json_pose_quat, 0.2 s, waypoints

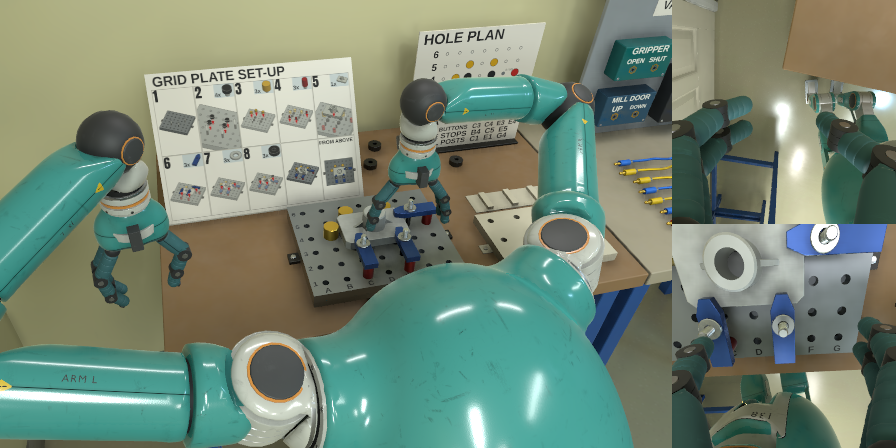R 359 -166 118, 0 -1 -100, -25 -97 1, 122, tips 0 -70 147, 12 69 148, -12 69 148. L 339 299 187, 0 0 -100, -10 -99 0, 54, tips 0 36 145, 12 -34 146, -12 -35 146. Base. Camera -269 360 787, 65 -39 -65, -49 -87 3
{"right": {"position": [0.359, -0.166, 0.118], "rotation": [0.006, 0.992, -0.127, 0.002], "gripper": 0.122, "thumb": [0.000, -0.070, 0.147], "index": [0.012, 0.069, 0.148], "middle": [-0.012, 0.069, 0.148]}, "left": {"position": [0.339, 0.299, 0.187], "rotation": [0.001, -0.999, 0.050, -0.002], "gripper": 0.054, "thumb": [0.000, 0.036, 0.145], "index": [0.012, -0.034, 0.146], "middle": [-0.012, -0.035, 0.146]}, "base": [0.000, 0.000, 0.000]}

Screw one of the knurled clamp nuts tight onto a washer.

{"right": {"gripper": 0.126, "thumb": [0.000, -0.075, 0.145], "index": [0.012, 0.074, 0.146], "middle": [-0.012, 0.074, 0.146]}, "left": {"thumb": [0.000, 0.037, 0.145], "middle": [-0.012, -0.036, 0.146]}}
